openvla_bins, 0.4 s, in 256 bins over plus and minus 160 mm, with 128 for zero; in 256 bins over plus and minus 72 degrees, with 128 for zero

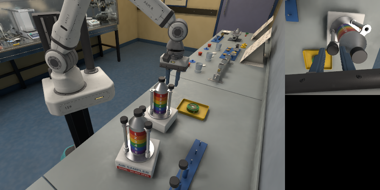R 132 -56 727, 0 83 56, -90 -24 36, 30. Base. Camera 613, 0 -83 -56

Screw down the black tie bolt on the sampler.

128 128 128 128 52 77 69 128 128 128
